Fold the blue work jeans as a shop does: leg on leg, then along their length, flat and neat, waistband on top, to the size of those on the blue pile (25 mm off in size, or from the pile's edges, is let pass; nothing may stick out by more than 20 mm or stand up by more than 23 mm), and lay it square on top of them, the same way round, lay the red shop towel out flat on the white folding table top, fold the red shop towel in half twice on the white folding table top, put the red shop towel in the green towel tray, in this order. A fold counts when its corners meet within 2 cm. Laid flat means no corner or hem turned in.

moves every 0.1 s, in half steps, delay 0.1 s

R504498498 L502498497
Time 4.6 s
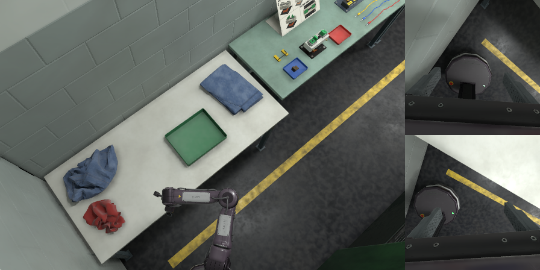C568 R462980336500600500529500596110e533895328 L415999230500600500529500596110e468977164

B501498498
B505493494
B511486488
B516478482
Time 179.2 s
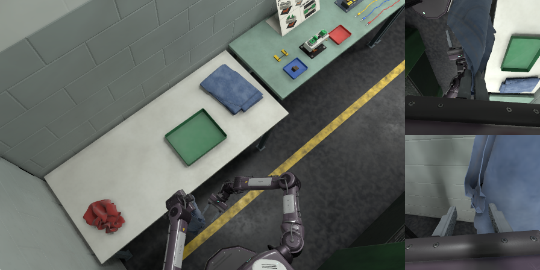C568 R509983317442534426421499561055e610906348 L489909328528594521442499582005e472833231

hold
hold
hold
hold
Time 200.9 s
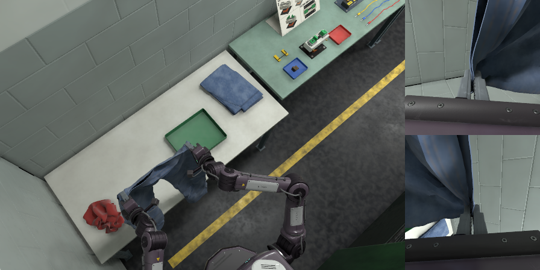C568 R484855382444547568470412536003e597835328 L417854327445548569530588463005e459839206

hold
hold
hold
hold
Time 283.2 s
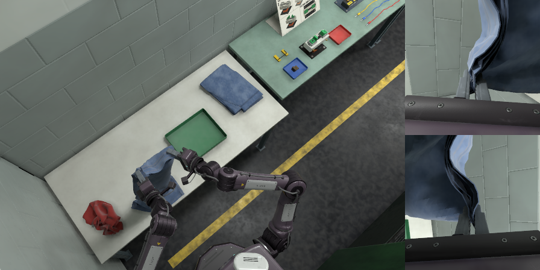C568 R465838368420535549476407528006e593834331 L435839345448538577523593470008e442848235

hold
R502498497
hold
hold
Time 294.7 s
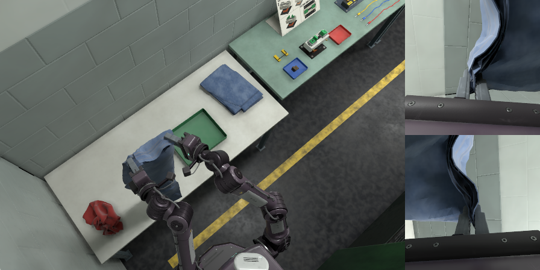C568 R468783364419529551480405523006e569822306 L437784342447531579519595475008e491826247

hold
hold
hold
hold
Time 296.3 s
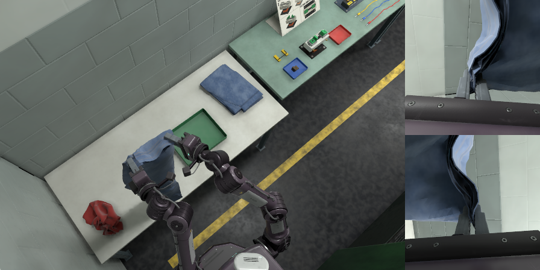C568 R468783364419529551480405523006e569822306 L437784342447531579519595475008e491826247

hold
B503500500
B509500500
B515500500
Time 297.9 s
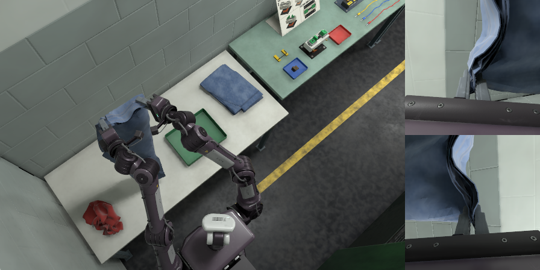C568 R438784403419529551480405523006e541822342 L407784381447531579519595475008e462826283

B544499499
B542499499
B539499499
B536500499
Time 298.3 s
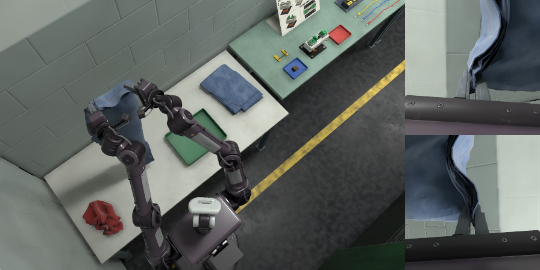C568 R427783418419529551480405523006e529822358 L395784396448531579519595475008e449826299

B532500499
B528499500
B523499500
B518500499
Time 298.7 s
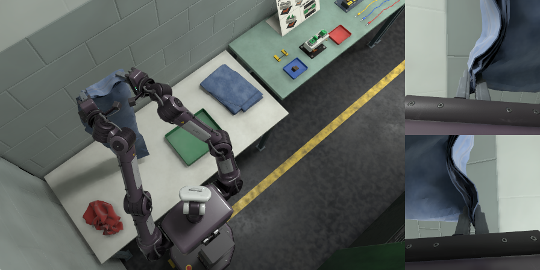C568 R417784431419529551480405523006e519821371 L386784409448531579519595475008e439826312

B513500499
B507500500
hold
hold
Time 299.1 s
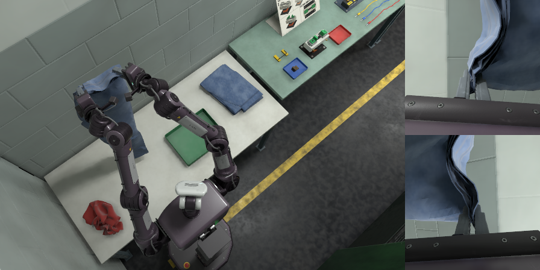C568 R415784434419529552480405523006e517821374 L384784412448531579519595475008e437826315

hold
hold
hold
hold
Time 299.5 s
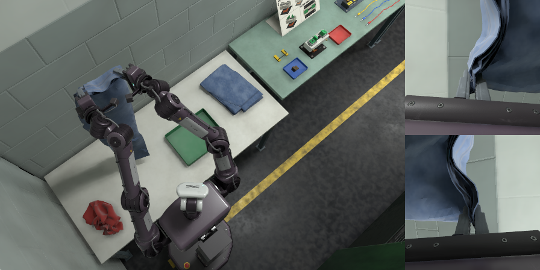C568 R416783432419529552480405523006e516822374 L385783410448531579518595475008e437826315

hold
hold
hold
R506498492 L504498491
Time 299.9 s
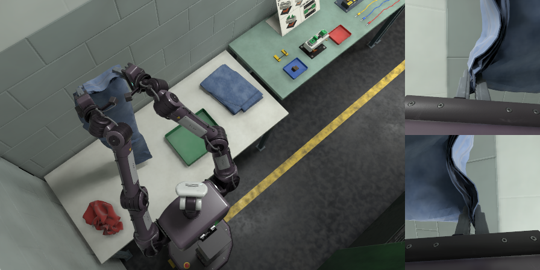C568 R415784434420529552480405523006e516822374 L384784411448531579519595475008e437826315

L503500492500500500500
hold
hold
hold
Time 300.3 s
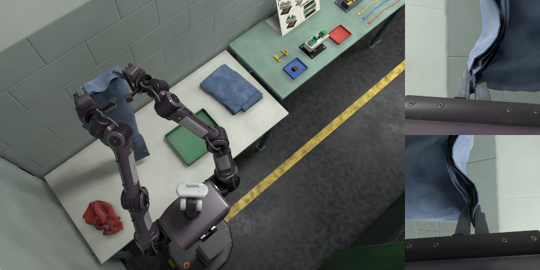C568 R416784433419529552480405523006e516822374 L384784411448532579519595474008e437826315

hold
hold
hold
hold
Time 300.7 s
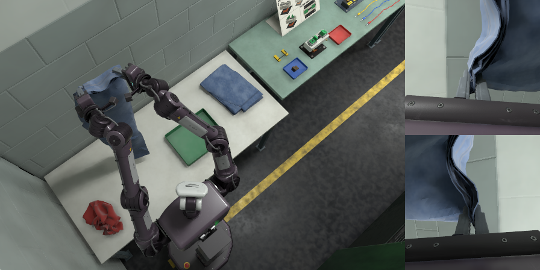C568 R415784433419529552480405523006e516822374 L384784411448532579519595474008e437826315

hold
hold
hold
hold
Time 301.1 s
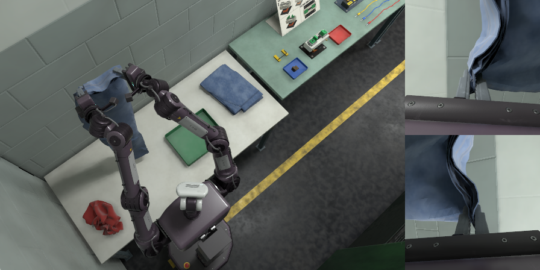C568 R416784433419529552480405523006e517822374 L384784411448532579519595474008e437826315

hold
hold
hold
hold
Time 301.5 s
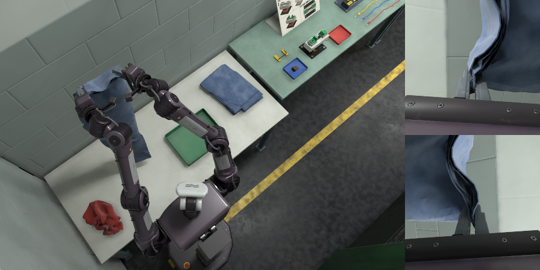C568 R415784433419529552480405523006e516822374 L384784411448532579519595474008e437826315

hold
hold
hold
hold
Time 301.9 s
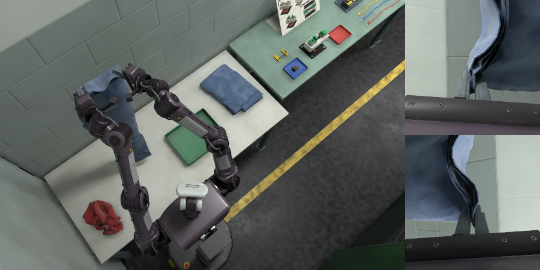C568 R416784433419529552480405523006e516822374 L384784411448532579519595474008e437826315

hold
hold
hold
hold
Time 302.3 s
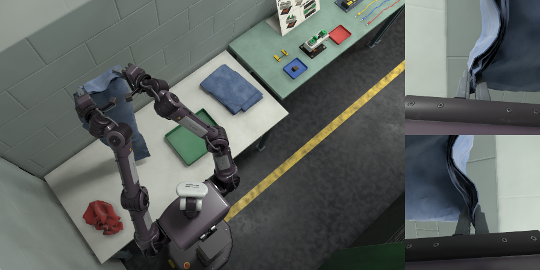C568 R415784433419529552480405523006e516822374 L384784411448532579519595474008e437826315

hold
hold
hold
hold
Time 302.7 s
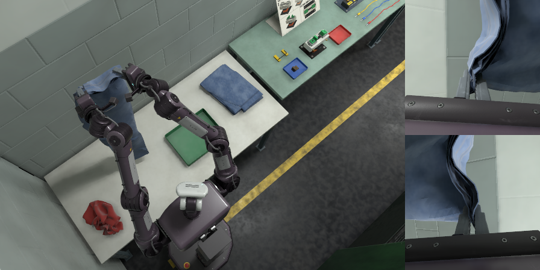C568 R416784433419529552480405523006e516822374 L384784411448532579519595474008e437826315

hold
hold
hold
hold
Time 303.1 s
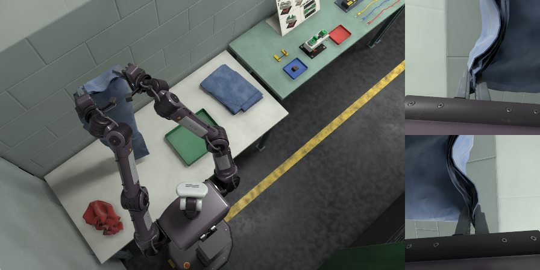C568 R416784433419529552480405523006e516822374 L384784411448532579519595474008e437826315

hold
hold
hold
hold
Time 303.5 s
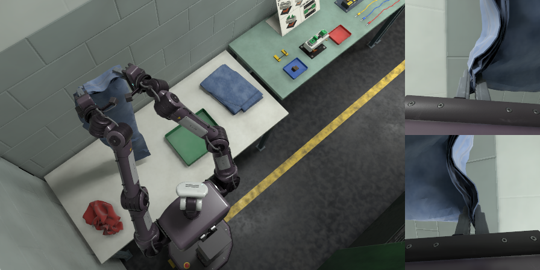C568 R416784433419529552480405523006e516822374 L384784411448532579519595474008e437826315

hold
hold
hold
R501500496 L501502496
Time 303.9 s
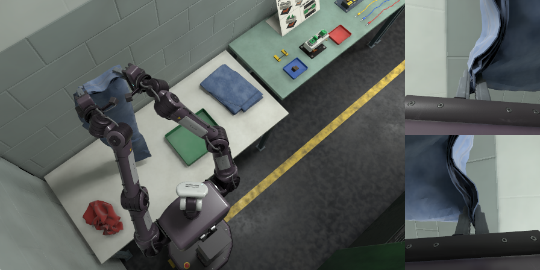C568 R416784433419529552480405523006e516822374 L384784411448532579519595474008e437826315

R497516501 L494518498e474494482
R492532504 L487534501
R486538507500498500500 L489538502502498501500
R483538508 L488538504
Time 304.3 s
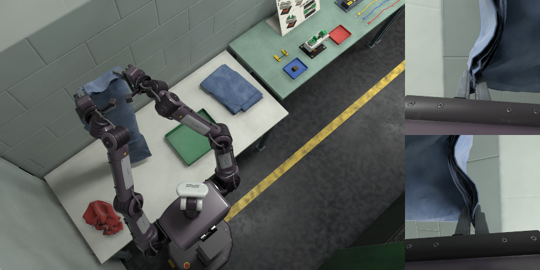C568 R414789435419529552480405523006e519822377 L382789412448532579519595475008e431824310

R486538510 L486538503
R494534505 L491534496503500499500
R513524480 L515524474
R534512450 L539514454
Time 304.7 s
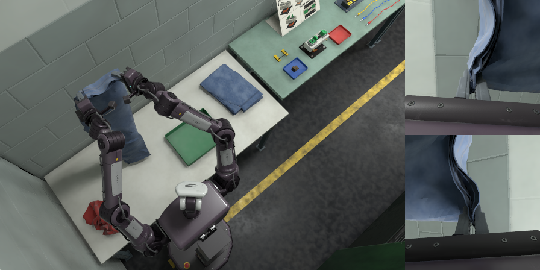C568 R411798436419530551480405523006e526825384 L380799412447531579519595475008e417824299

R548508436 L550506440
R553512437e544510518 L551508435
R549516442e534518528 L545510441
R544522450 L539514449e499496456
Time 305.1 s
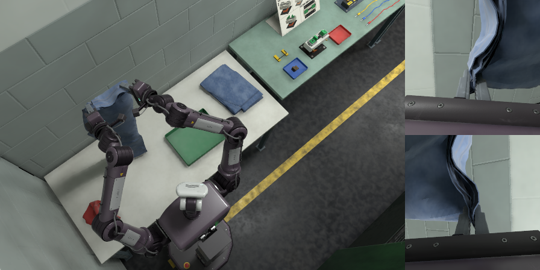C568 R421800424419529551480405523006e535825386 L390801401447530579519595476008e414823289

R540526455 L539524454
R541530450 L543530452
R544532443500498500500 L546532447
R548534440 L548532443e493504461
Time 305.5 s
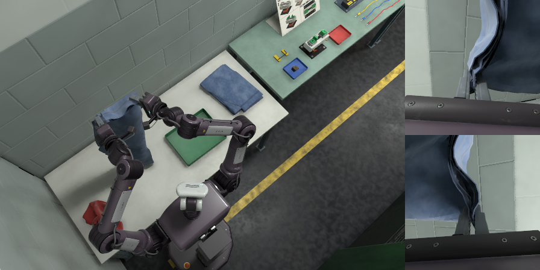C568 R430807414419529551480405523006e545829389 L398807391447531579519595476008e412823279

R549532442 L546534442
R545532444 L543538444
R537540453 L534546450
R527548463 L525552459
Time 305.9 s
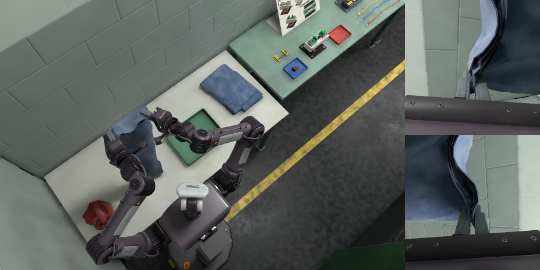C568 R440815401419529550480405522006e554832391 L408816379447530579519595476008e410825269

R524550468 L525552464
R524544472e525512502 L526544469e497506479
R520526482 L517524478
L511504488
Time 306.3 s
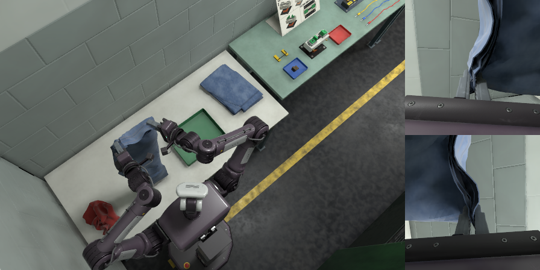C568 R445826396419529550480405523006e560836392 L413827372447531579519595476008e407828264

hold
hold
hold
hold
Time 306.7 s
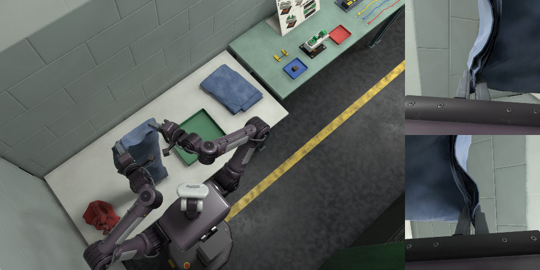C568 R446826395419529550480405523006e561836392 L414827371447531579519595476008e407828263

hold
hold
hold
hold
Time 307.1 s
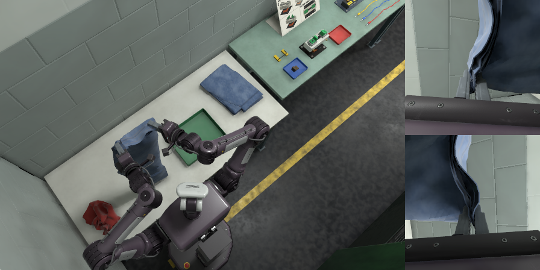C568 R446826395419529550480405523006e561836392 L414827371447531579519595476008e407828263

hold
hold
hold
hold
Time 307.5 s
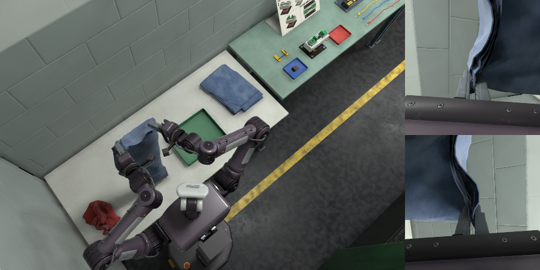C568 R446826395419529550480405523006e561836392 L414827371447531579519595476008e407828263

hold
hold
hold
hold
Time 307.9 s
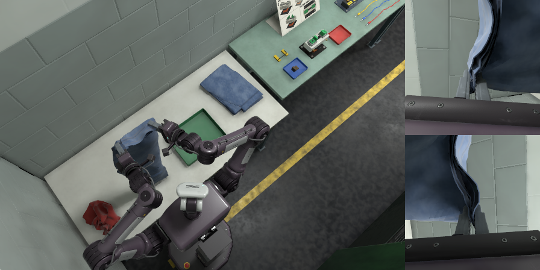C568 R446826395419529550480405523006e561836392 L414827371447531579519595476008e407828263

hold
hold
hold
hold
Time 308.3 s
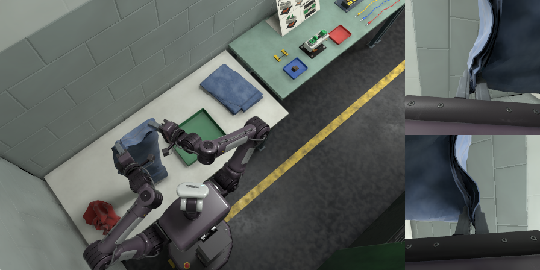C568 R446826395419529550480405523006e561836392 L414827371447531579519595476008e407828263

hold
hold
hold
hold
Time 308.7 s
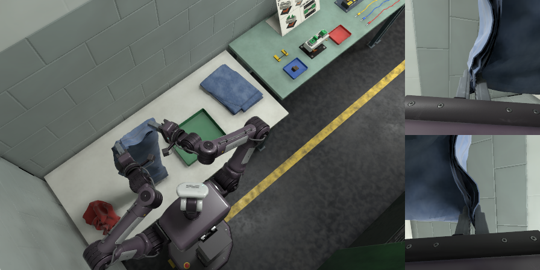C568 R446826395419529550480405523006e561836392 L414827371447531579519595476008e407828263

hold
hold
hold
hold
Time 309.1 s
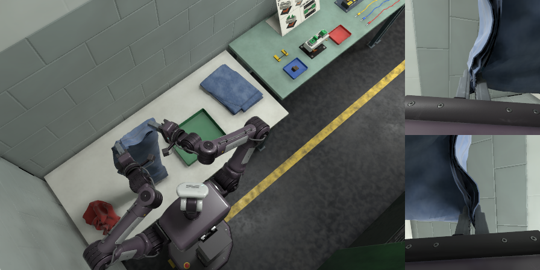C568 R446826395419529550480405523006e561836392 L414827371447531579519595476008e407828263

hold
hold
R501498498 B499500500
R500498500 L500498500 B498500500
R500498500 L499496502 B497500500
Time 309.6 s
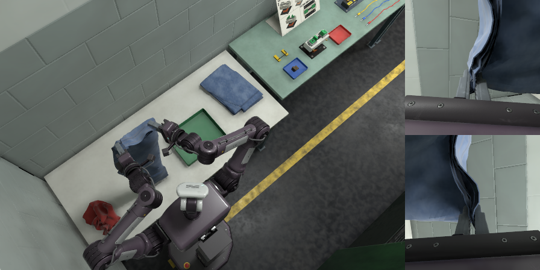C568 R445826395419529550480405523006e561836392 L414827371447531579519595476008e407828263

R497496501 L497496501 B497500500
R496496502 L497498501 B496500500
R495498504 L495498504 B495500500
R494498505 L494496505 B493500500
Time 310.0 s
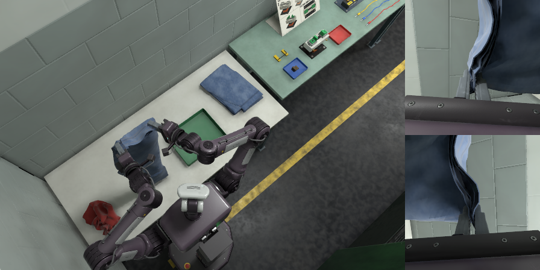C568 R445826395419529550480405523006e561836391 L414827371447531579519595475008e408828262

R496496507 L496496507 B493500500
R496496507 L496496507 B492500500
R493496510 L493496510 B491500500
R489498512 L490498510 B491500500
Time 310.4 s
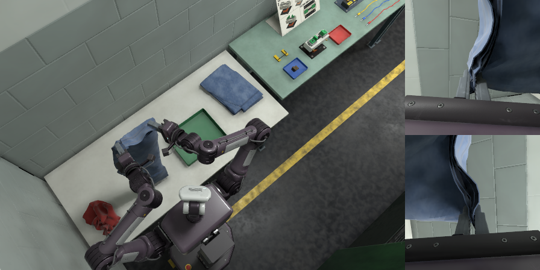C568 R446826395419529550480405523006e562836390 L414827371447531579519595476008e409828261

R489498512 L490498510 B490500500
R488498514 L487498513 B489500500
R488498514 L485496514 B488500500
R488498514 L488496514 B488500500
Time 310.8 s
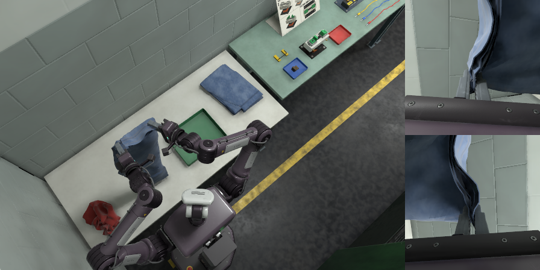C568 R445826396419530550480405523006e563836387 L414827371447531579519595475008e411828260

R488498514 L488496514 B487500500
R487496515 L487496515 B487500500
R484496516e489498502 L486498517 B486500500
R483498518 L483498518 B486500500
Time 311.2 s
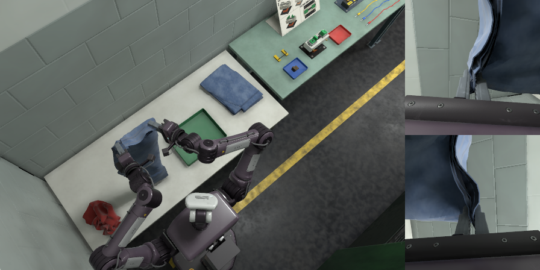C568 R446826395419529550480405523006e564836384 L414827371447531579519595475008e413828258

R484498520 L482496519e501498513 B485501500
R484498520 L484496520 B485501500
R485496519 L483496518 B484500500
R482496519 L483498518 B484500500
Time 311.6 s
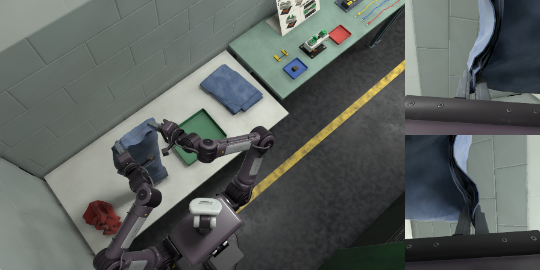C568 R445826395419529550480405523006e566836380 L414827372447531579519595475008e417828256

R483496522 L484496520 B484500500
R483498522 L483496522 B484500499
R483498522 L480498523 B483500499
R483496522 L483498522 B483500500
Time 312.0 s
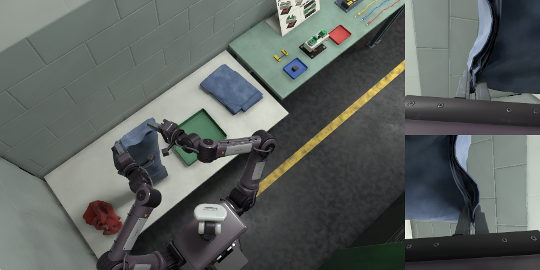C568 R445826395419529550480405523006e567837376 L414827371447531579519595475008e421829254

R483498522e484498502 L482496519 B483500500
R484496520 L482494519 B483500500
R482496519 L482496519 B483500500
R481496521 L483496522 B483500500
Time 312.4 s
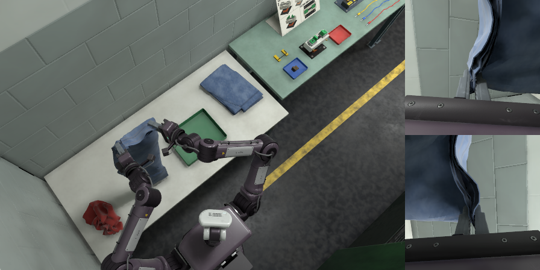C568 R446826395419530550480405523006e569836370 L414827371447531579519595475008e425829252

R483498522 L482498524e503498521 B484500500
R483498522 L481498521 B484500500
R483496522 L484496520 B484500500
R484498520 L484496520 B484500500
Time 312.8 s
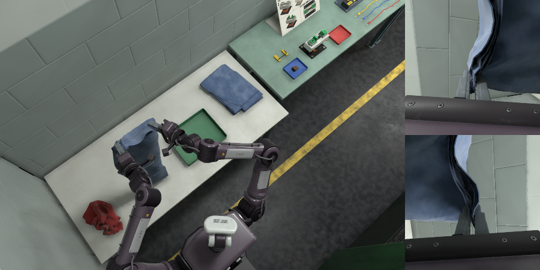C568 R445826395419529550480405523006e570836366 L414827371447531579519595475008e430829250

R485496519 L483496518 B484500500
R485496519 L483496518 B484500500
R483498518 L486496517 B485500500
R486496517 L486496517 B486500500
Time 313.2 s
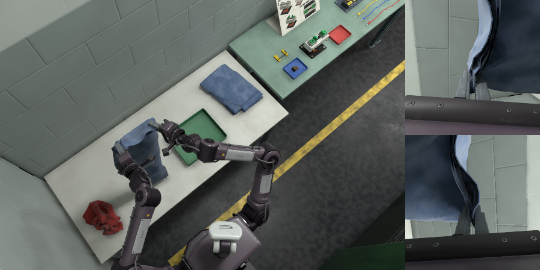C568 R446826395419530550480405523006e570837361 L414827371447531579519595475008e434830248

R486496517 L483498518 B486500500
R485498519 L484498516 B487500500
R487498515 L487496515 B487500500
R488496514e481496497 L488496514 B488500500
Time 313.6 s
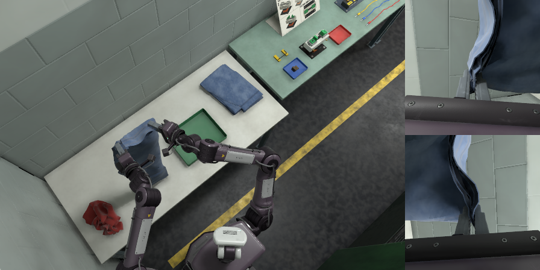C568 R446826395419530550480405523006e570837357 L414827371447531579519595475008e438831247

R489496512 L489496512 B488500500
R490496510 L490494510 B489500500
R492498512 L490496510 B490500500
R492498512 L490498510 B491500500
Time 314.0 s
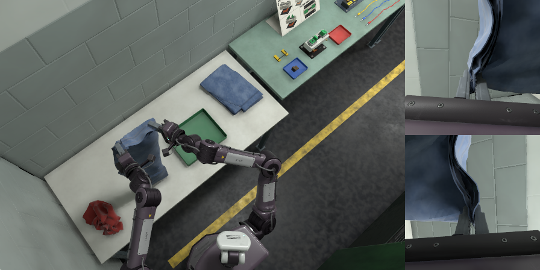C568 R446826395419529550480405523006e571837352 L414827371447531579519595475008e441831247

R490498510 L490498510 B491500500
R492496509 L493496507 B492500500
R494496505 L495496504e507498514 B493500499
R496496502 L495496504 B494501499
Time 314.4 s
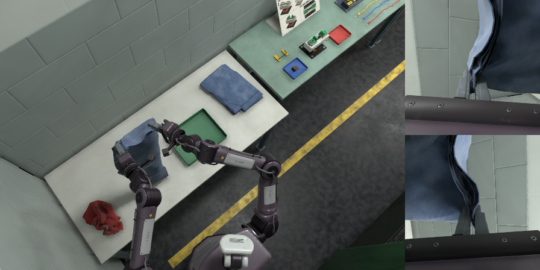C568 R446826395419529550480405523006e570837350 L414827371447531579519595475008e444832246

R498498503 L498496503 B495501500
R496498502 L497498501 B496500500
R497498501 L497498501 B496499500
R500498500 L499496502
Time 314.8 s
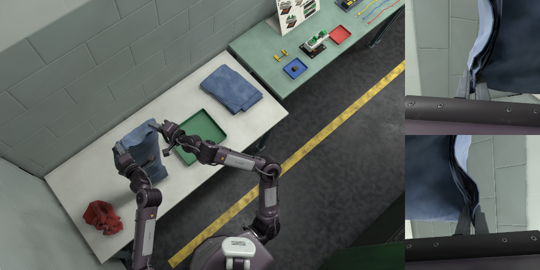C568 R446826395419529551480405523006e570837348 L414827371447531579519595476008e446832246

R503496499 L503496499 B499500500
hold
hold
hold
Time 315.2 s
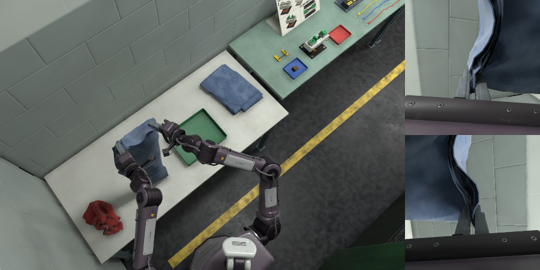C568 R446826395419529551480405523006e570837347 L414827371447531579519595475008e447832246

R503496495
hold
hold
hold
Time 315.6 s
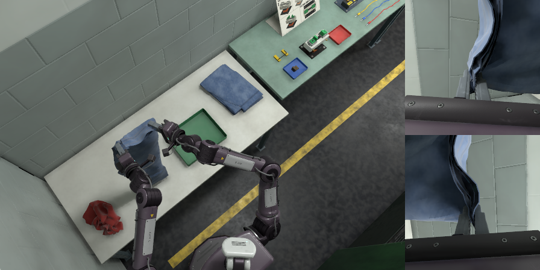C568 R446826395419529551480405523006e570837347 L414827371447531579519595476008e447832246

hold
hold
hold
hold
